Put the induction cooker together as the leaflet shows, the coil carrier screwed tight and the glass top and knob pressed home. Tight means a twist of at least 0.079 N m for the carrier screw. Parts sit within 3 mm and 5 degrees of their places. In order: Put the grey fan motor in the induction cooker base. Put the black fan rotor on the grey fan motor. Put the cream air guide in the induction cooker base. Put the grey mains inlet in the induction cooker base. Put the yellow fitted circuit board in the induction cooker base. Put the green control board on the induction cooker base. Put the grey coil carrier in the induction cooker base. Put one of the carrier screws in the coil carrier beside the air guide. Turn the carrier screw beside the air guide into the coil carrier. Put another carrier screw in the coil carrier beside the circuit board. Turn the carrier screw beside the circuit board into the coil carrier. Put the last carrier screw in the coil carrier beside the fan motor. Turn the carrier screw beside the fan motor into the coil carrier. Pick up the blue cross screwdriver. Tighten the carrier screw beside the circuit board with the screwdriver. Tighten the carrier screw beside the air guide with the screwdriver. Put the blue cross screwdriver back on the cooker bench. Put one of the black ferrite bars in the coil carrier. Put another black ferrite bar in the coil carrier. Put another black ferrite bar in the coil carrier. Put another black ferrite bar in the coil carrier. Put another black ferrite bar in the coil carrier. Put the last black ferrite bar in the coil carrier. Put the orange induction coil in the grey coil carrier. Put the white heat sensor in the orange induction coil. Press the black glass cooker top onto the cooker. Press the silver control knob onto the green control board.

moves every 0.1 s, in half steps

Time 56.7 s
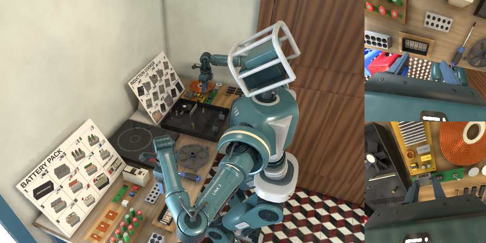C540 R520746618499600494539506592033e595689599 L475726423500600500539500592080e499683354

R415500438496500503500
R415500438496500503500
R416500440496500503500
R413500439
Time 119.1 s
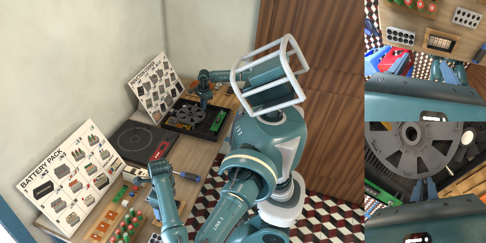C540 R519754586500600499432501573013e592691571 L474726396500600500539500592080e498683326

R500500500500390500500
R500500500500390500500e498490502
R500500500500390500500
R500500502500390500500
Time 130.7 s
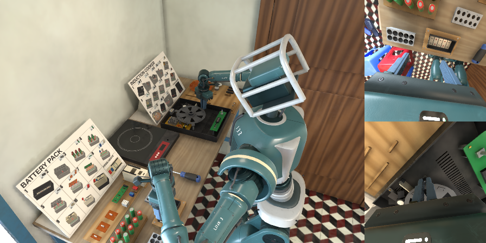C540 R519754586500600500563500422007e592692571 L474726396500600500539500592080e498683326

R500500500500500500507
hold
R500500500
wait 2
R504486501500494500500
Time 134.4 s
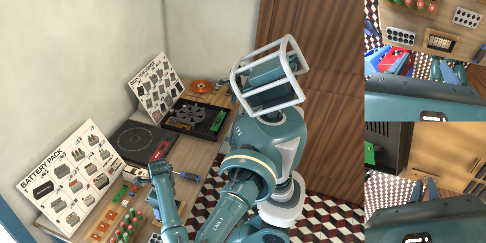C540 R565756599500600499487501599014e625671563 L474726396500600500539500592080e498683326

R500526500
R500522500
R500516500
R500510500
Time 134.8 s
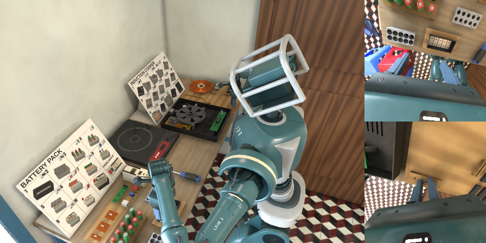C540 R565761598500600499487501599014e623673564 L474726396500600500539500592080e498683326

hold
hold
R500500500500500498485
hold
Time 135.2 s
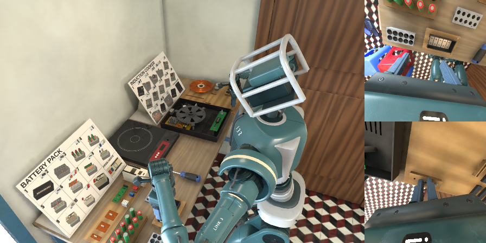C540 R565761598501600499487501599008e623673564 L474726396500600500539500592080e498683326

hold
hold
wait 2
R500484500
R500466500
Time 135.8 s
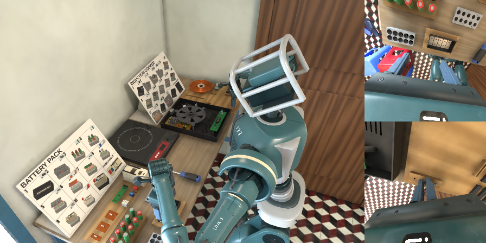C540 R565760599501600499487501599007e623673564 L474726396500600500539500592080e498683326

R500450500
R500440500
R498432500
R495432497500496500500e515494491
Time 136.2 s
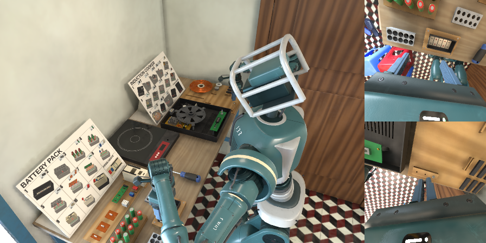C540 R565747599501600499487501599008e626669562 L474726396500600500539500592080e498683326

R483442487500486500500e508502497
R469458473500472500500
R450476459498454500500
R433492445498440500500
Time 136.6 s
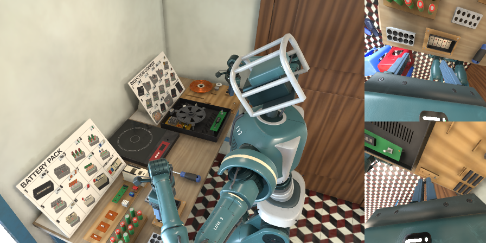C540 R558737593500600499466501594007e626671562 L474726396500600500539500592080e498683326

R424500439500432500500
R421500435500428500500
R419500436500428500500
R419500436500430500500
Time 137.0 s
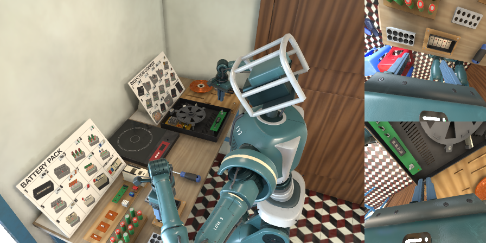C540 R541737579501600500423500564007e616678567 L474726396500600500539500592080e498683326

R419502436500430500500
R419500436498428500500
R417500434498428500500
R419500436500428502500e412532506
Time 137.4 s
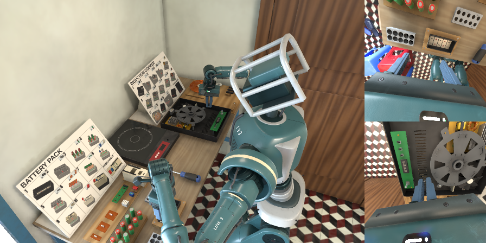C540 R524737565501600499401501514007e598688571 L474726396500600500539500592080e498683326

R421500435500430502500e409524501
R424502439500432500500
R433512447500440500500
R448526459500454500500
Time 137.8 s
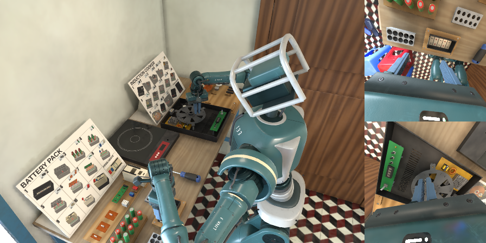C540 R507738552501600500407500464007e580693570 L474726396500600500539500592080e498683326

R469544473500472500500
R486556488500486502500
R495550497
R500534498
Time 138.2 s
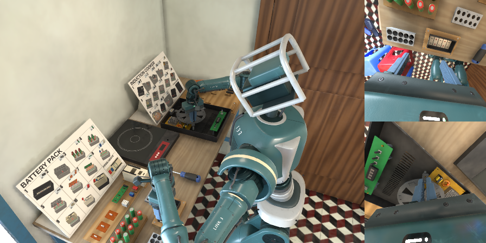C540 R503748548500600500413500451007e575698568 L474726396500600500539500592080e498683326

R500516500
hold
hold
R502500500
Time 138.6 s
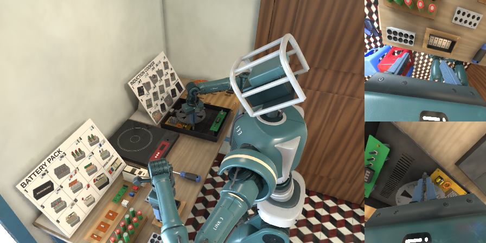C540 R503750548500600500413500451007e576699568 L474726396500600500539500592080e498683326

hold
hold
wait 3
R500506500500500498500
R500512498
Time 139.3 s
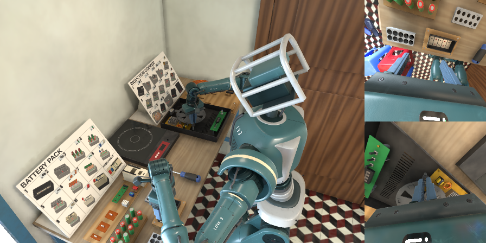C540 R503751548501600500413501452007e575699568 L474726396500600500539500592080e498683326

R500514498
R500510500
R500506500
hold
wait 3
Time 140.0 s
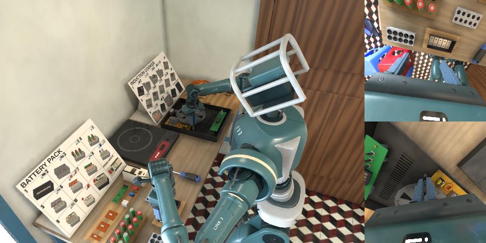C540 R503753548501600500413501452007e575699568 L474726396500600500539500592080e498683326

R500502500498500500500
hold
hold
hold
R498502500500542500500
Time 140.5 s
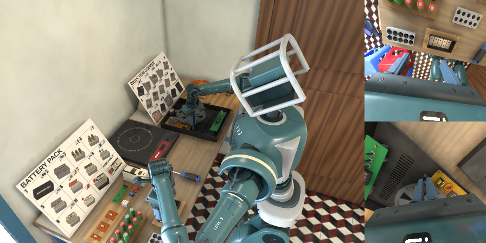C540 R503753548501600499413500452007e575699568 L474726396500600500539500592080e498683326

R498502500500586500500
R500502500500602500500
R500502500500602500500
R500502500502602500500
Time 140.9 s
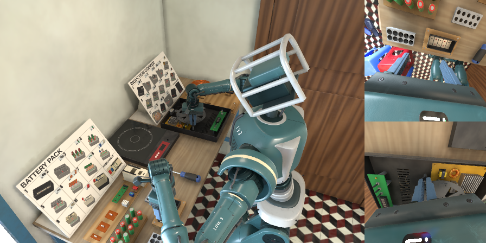C540 R503753548501600499402501519007e576701568 L474726396500600500539500592080e498683326

R500502500502602500500
R500502500500602500500
R500502500500602500500
R500502500500604500500
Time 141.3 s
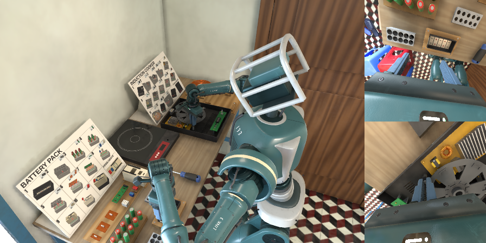C540 R503753548500600499443501582007e576703567 L474726396500600500539500592080e498683326

R500502500500604500500
R500500500500602500500
R500500500500602498500
R500500500500602498500
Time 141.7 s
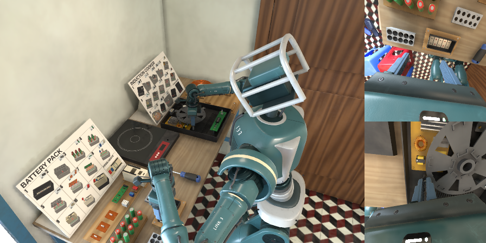C540 R503753548501600499518501598007e576705566 L474726396500600500539500592080e498683326

R500500500502602500500
R500500498502602500500
R500500498502602500500
R500500498500602500500
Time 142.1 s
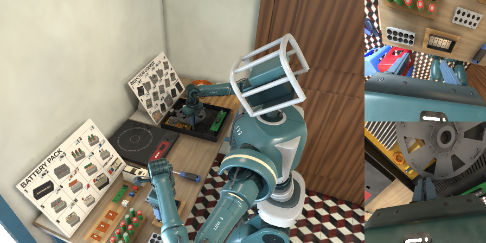C540 R503753548501600500581500558007e575708565 L474726396500600500539500592080e498683326

R500500498500602500500
R500500498500602500500
R500500498500602500500
R500500498500602500500
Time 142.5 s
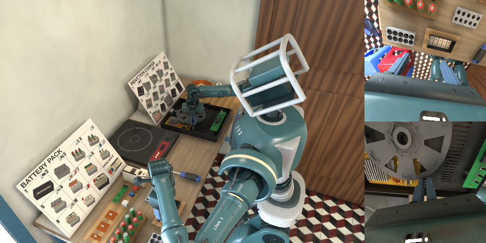C540 R503753548501600500599499484007e575710564 L474726396500600500539500592080e498683326

R500500498500602500500
R500500498500602500500
R500500498500596500514
R498500498500560500505
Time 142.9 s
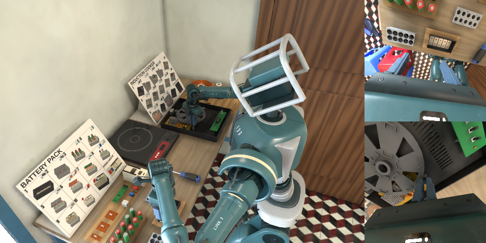C540 R503753548501600499561499421010e575714562 L474726396500600500539500592080e498683326

R500500500500514500500
R500500502500456500500
R500500502500412500500
R500500500498394500500
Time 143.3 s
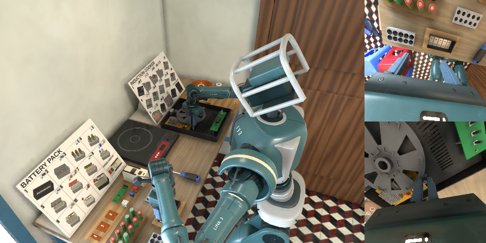C540 R503753548501600500579499438012e575712563 L474726396500600500539500592080e498683326

R500500500498390500500
R500500500500388502500
R500500500500390502500
R500500500500390500500
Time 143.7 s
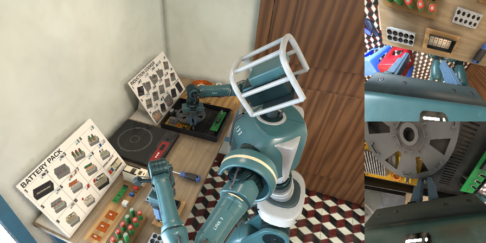C540 R503753548500600499599500517012e576709565 L474726396500600500539500592080e498683326

R500500500500390500500
R500500500500390500500
R500498500498390500500
R500500500498390500500
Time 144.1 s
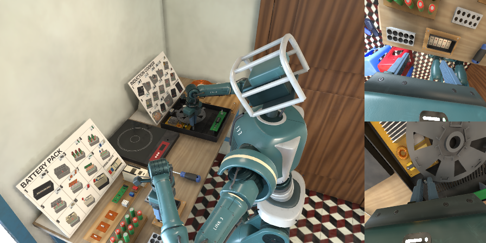C540 R503753548501600499554500584012e575706566 L474726396500600500539500592080e498683326

R500500500500390500500
R500500500500390500500
R500500500500388502500
R500500502498390502500
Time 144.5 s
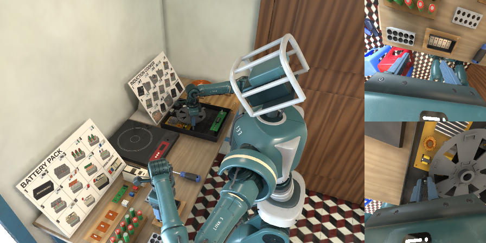C540 R503753548500600500473500596012e576704567 L474726396500600500539500592080e498683326

R500500500498390500500
R500500500500390500500
R500500500500390500500
R500498500500390500500
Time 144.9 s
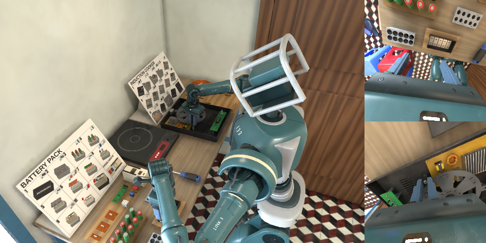C540 R503753548501600499411501545012e576702567 L474726396500600500539500592080e498683326

R500500500500390500500
R500500500500390500500
R500500500498390500500
R500500500498390500500
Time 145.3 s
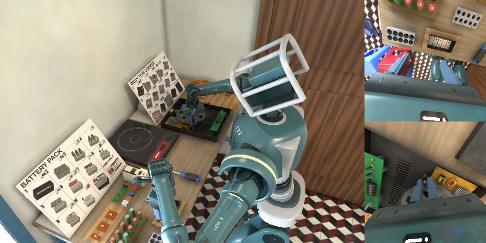C540 R503753548501600499407500464012e575700568 L474726396500600500539500592080e498683326

R500500500500390500500
R500500500500388502500
R500500500500388500500
R500500500500390500500
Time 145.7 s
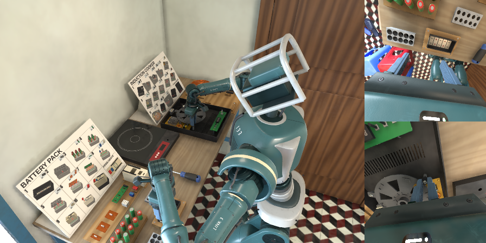C540 R503753548501600499465500406012e575698568 L474726396500600500539500592080e498683326

R500500500500398500500
R500504500500436500500
R500506500500476500500
hold
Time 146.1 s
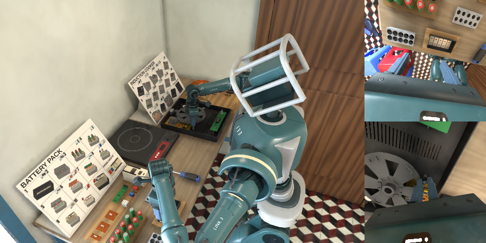C540 R503754548501600499514499401012e575698568 L474726396500600500539500592080e498683326

R500502500
R500500500500502500487
hold
hold
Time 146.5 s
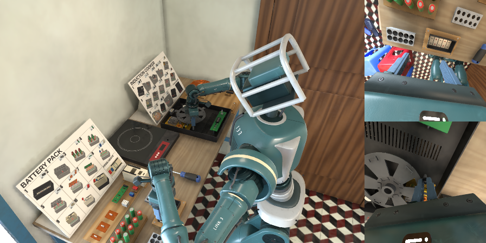C540 R503754548501600499514499401008e575698568 L474726396500600500539500592080e498683326

hold
hold
hold
R500500500500546500500
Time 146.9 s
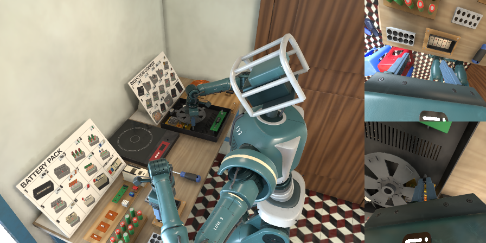C540 R503754548501600499513499401008e575698568 L474726396500600500539500592080e498683326

R500500500500592500500
R500500498500608500500
R500500498500610500500
R500500498500610500500
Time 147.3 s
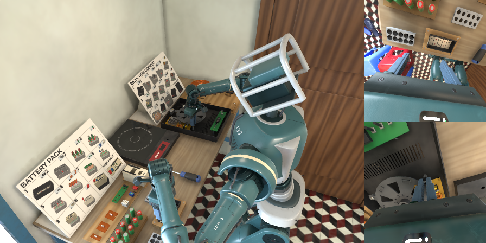C540 R503754548500600499442500419008e576699568 L474726396500600500539500592080e498683326

R500500500500610500500
R500500500500610500500
R500500498500612498500
R500500498500612500500
